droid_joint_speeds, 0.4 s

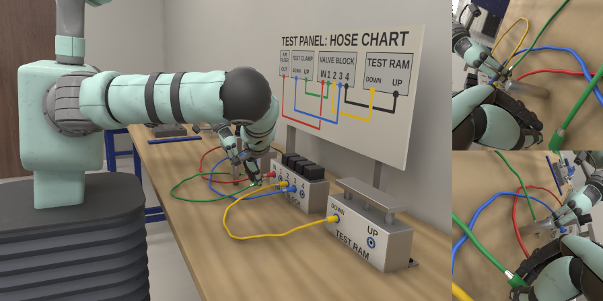R joints 89 60 -95 109 97 -30 -23, 487 -85 49, 32 0 -95, 0 100 0, 8, tips 12 28 105, 19 49 105, 5 49 105. L joints 50 46 -42 109 92 -75 -17, 484 85 50, 32 0 -95, 0 100 0, 0, tips 13 -35 105, 20 -45 106, 6 -44 105. Torso joints 258. Base. Camera 90 -967 411, 32 91 -27, 94 -33 0

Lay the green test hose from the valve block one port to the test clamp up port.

[0.00, 0.00, 0.00, 0.00, 0.00, 0.00, 0.00, 1.00, 0.000, 0.000, 0.000, 0.000, 0.000, 0.000, 0.000, 0.000, 0.000, 0.26, -0.10, -0.13, -0.55, 0.73, -0.27, -0.05, 0.72, 0.000, 0.039, -0.001, 0.000, -0.038, 0.001, 0.000, -0.040, 0.001, 0.000, 0.000, 0.000, 0.000]
